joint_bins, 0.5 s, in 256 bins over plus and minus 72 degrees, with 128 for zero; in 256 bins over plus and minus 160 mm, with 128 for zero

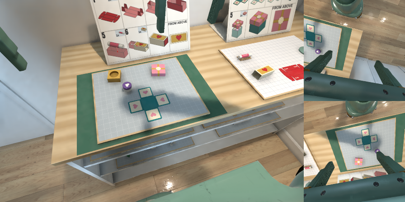R joints 134 43 -97 105 -104 123 -160, 435 -192 310, 0 0 -100, 0 100 0, 110. L joints 136 45 -97 112 162 -121 109, 407 188 304, 0 0 -100, 0 100 0, 110. Torso joints 289. Base. Camera 155 -22 464, 55 -18 -82, -31 -95 0

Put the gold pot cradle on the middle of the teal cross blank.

120 121 128 120 128 125 145 181 128 128 128 128 128 128 128 255 128 128 128 128
